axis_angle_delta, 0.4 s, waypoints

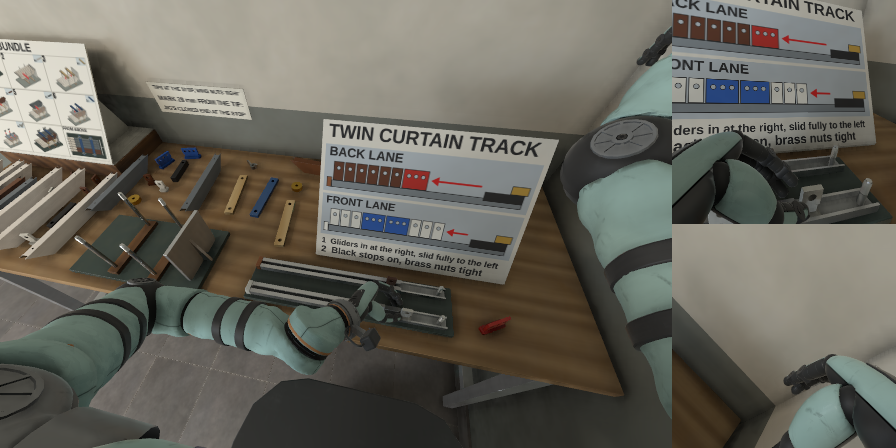R 619 -364 371, 0 0 -100, 100 0 0, 81, tips 13 -10 103, 18 89 104, 3 89 105. L 329 -49 47, 7 -77 -63, -100 -9 0, 15, tips 13 -26 104, 18 -53 105, 3 -53 105. Base. Head 12 46. Camera 125 16 546, 60 14 -78, 20 -98 -2

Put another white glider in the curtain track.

right position: 0.0 0.0 0.0
left position: 0.1 -1.8 -0.1; rotation: -0.11 0.01 -0.99 2.3; gripper: 1.5; thumb: 0.0 0.0 0.0; index: 0.0 0.0 0.0; middle: 0.0 0.0 0.0
head: 0.2 -0.1
